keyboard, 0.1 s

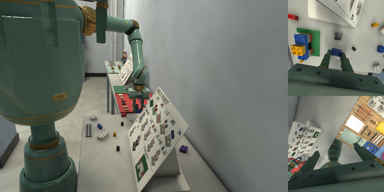R -129 39 429, 0 100 0, -56 0 -83, 110. L -8 467 1062, 0 100 0, -99 0 -13, 31. Base. Camera 567, 2 34 94, 100 -6 0

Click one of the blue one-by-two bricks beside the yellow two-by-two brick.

L> d19 r7 w13 q1 x31
